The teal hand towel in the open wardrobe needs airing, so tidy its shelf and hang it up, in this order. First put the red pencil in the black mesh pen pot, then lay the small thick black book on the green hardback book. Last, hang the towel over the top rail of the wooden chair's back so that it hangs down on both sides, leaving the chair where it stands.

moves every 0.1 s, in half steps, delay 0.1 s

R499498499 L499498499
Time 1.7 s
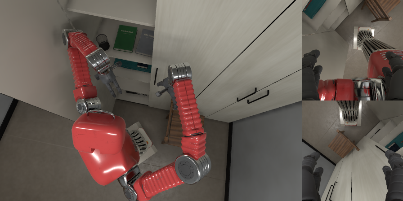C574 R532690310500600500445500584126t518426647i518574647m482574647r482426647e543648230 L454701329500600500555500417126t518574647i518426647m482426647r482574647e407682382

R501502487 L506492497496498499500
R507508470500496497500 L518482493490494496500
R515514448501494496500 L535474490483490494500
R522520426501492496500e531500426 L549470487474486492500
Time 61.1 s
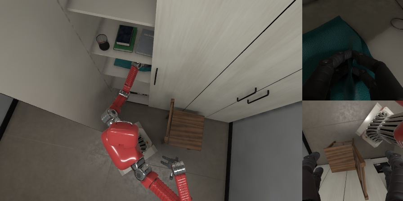C574 R550808219501600504405500532126t518426647i518574647m482574647r482426647e563791148 L512867456553571547566501425000t518503647i518494649m482487646r482503646e449873369

hold
hold
hold
hold
hold
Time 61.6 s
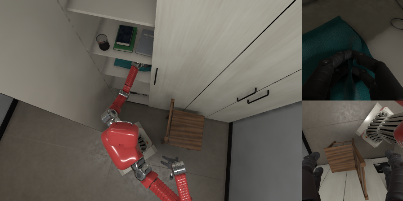C574 R550808219501600504405500532126t518426647i518574647m482574647r482426647e563791148 L512867456553571547566501425000t518503647i518494649m482487646r482503646e449873369

hold
hold
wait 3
L494482494506500494500
L487460487513500490500
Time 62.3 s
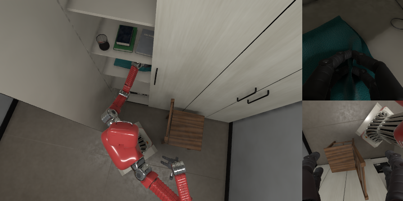C574 R550808219501600504405500532126t518426647i518574647m482574647r482426647e563791148 L512867456553571547566501425000t518503647i518494649m482487646r482503646e449873369

L479440476518502484500
L473424468525504480500
L467422459527504479500
L467422451527508479500
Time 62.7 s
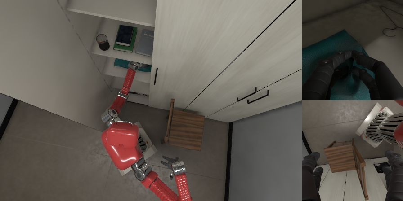C574 R550808219501600504405500532126t518426647i518574647m482574647r482426647e563791148 L508856451560558555566504425000t518503647i518494649m482487646r482503646e446878365

L467428442527512479500
L464434434524516479500
L461442425523520480500
L461446420521522482500
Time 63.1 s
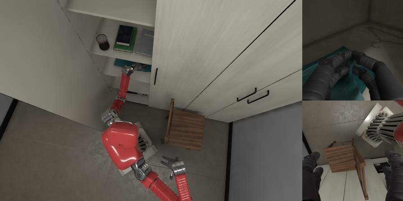C574 R550808219501600504405500532126t518426647i518574647m482574647r482426647e563791148 L501840439572536559561508421000t518503647i518494649m482488646r482503646e441884359

L464448417517522486500
L468446415513524490500
L474442418507524496500
L477438421503522503500
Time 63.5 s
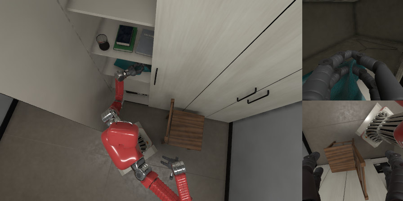C574 R550808219501600504405500532126t518426647i518574647m482574647r482426647e563791148 L494828421584520550548513414000t518503647i518494649m482488646r482504646e435888354

L480430421499520507500
L484428422494520511500e464438574
L490426425490518516500e431414587
L495424425489516517500m500541472e437396589
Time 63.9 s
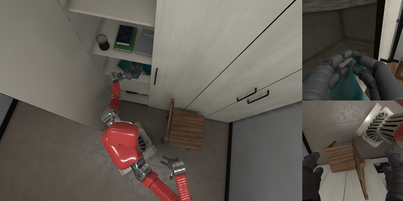C574 R550808219501600504405500532126t518426647i518574647m482574647r482426647e563791148 L490814403590524537535515407000t518503647i518494649m482488646r482504646e430880365

L502424424489512514500
L507424422490510510500
L508426424492508506500
L509426422492508503500
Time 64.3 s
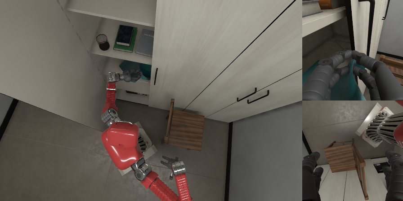C574 R551808219501600504405500532126t518426647i518574647m482574647r482426647e563791148 L490799387589536527525511404000t518503647i518494649m482488646r482504646e420857382

L512430425493506501500
L515434428493506499500
L514442438494504497500e482404516
L512452448e492424511
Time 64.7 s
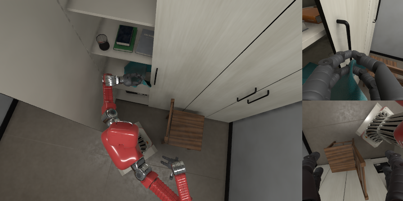C574 R550808219501600504405500532126t518426647i518574647m482574647r482426647e563791148 L493785370589539522521506402000t518503647i518494649m482488646r482504646e415832391

L512456453497502497500e494428506
L511460458496502496500e501442504
L508464463
L506476475
